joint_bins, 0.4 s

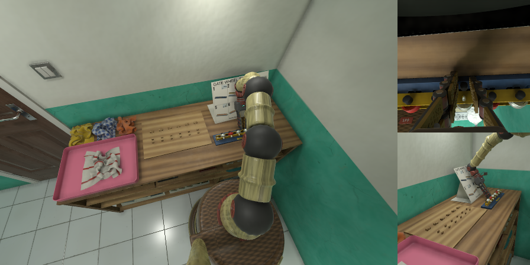R joints 22 56 23 55 -13 80 -16, 556 -285 32, -59 0 -81, 0 -100 0, 21. Torso joints 257. Base. Camera 47 171 934, 50 -13 -86, -25 -97 0

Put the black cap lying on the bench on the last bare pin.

128 128 128 128 128 128 128 22 128 128 128 128
